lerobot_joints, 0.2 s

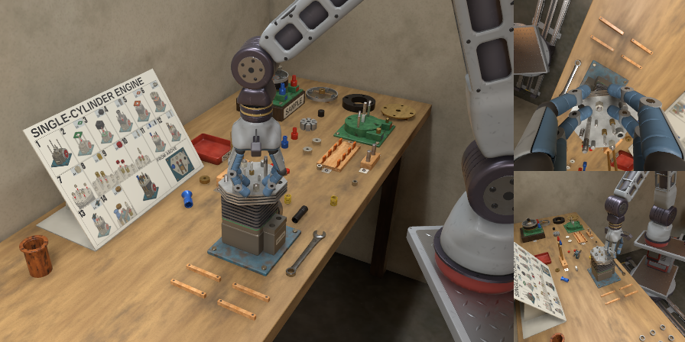R joints 16 14 120 0 46 -14, 708 -121 198, 0 0 -100, 100 -3 0, 23, tips 18 -20 147, 18 20 147, -18 20 147, -18 -19 146. Torso joints 399. Base. Camera 752 756 761, -4 -85 -52, -100 5 0
{"j1.pos": 16.0, "j2.pos": 13.7, "j3.pos": 120.2, "j4.pos": 0.0, "j5.pos": 46.0, "j6.pos": -14.2, "grip.pos": 19, "thumb_x.pos": 18.1, "thumb_y.pos": -19.7, "thumb_z.pos": 147.0, "index_x.pos": 18.4, "index_y.pos": 19.7, "index_z.pos": 146.6, "middle_x.pos": -18.4, "middle_y.pos": 19.6, "middle_z.pos": 146.8, "ring_x.pos": -18.4, "ring_y.pos": -19.4, "ring_z.pos": 146.4, "t1.pos": 398.9, "forward.pos": 0.0, "left.pos": 0.0, "turn_left.pos": 0.0}

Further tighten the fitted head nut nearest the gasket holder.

{"j1.pos": 16.0, "j2.pos": 14.5, "j3.pos": 120.8, "j4.pos": 0.0, "j5.pos": 44.6, "j6.pos": -12.4, "grip.pos": 19, "thumb_x.pos": 18.1, "thumb_y.pos": -20.5, "thumb_z.pos": 146.2, "index_x.pos": 18.4, "index_y.pos": 19.6, "index_z.pos": 146.6, "middle_x.pos": -18.4, "middle_y.pos": 20.0, "middle_z.pos": 146.1, "ring_x.pos": -18.4, "ring_y.pos": -19.7, "ring_z.pos": 146.5, "t1.pos": 398.8, "forward.pos": 0.0, "left.pos": 0.0, "turn_left.pos": 0.0}
